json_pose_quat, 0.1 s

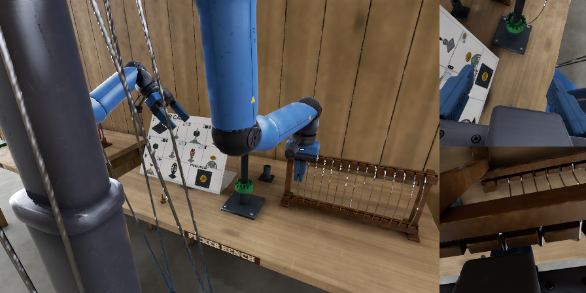R 398 -335 899, 0 0 -100, -6 -100 0, 5. L 353 83 1057, 6 -67 -74, -100 -9 0, 94. Base. Camera -331 -381 1309, 84 38 -40, 40 -92 -3
{"right": {"position": [0.398, -0.335, 0.899], "rotation": [0.001, -1.000, 0.029, 0.000], "gripper": 0.005}, "left": {"position": [0.353, 0.083, 1.057], "rotation": [0.243, 0.689, -0.629, 0.265], "gripper": 0.094}, "base": [0.000, 0.000, 0.000]}

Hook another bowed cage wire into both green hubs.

{"right": {"position": [0.398, -0.335, 0.903], "gripper": 0.000}}
